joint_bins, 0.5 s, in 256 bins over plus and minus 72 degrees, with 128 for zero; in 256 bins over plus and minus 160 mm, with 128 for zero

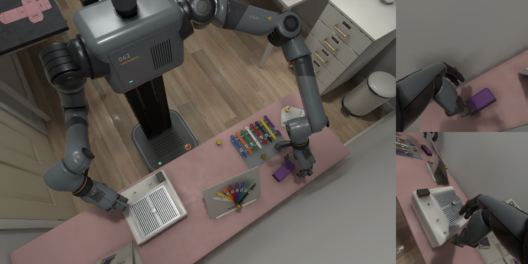R joints -19 14 14 140 39 -89 -24, 389 -326 195, 0 0 -100, 90 44 0, 52, tips 17 12 124, 27 81 125, 6 81 125, -13 40 66. L joints 55 68 -75 71 -113 34 -142, 652 341 123, 0 0 -100, -99 -13 0, 60, tips 17 -9 124, 27 -85 125, 6 -85 124, -13 -40 67. Torso joints 770. Base. Camera 612 -144 1043, -31 23 -92, 54 84 3

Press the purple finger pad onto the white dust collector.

138 149 156 100 172 115 90 138 128 128 128 128 128 128 128 128 128 128 128 128 125 121 127 120 125 123 129 162 128 128 128 128 128 128 128 128 128 128 128 128 128 128 128 128
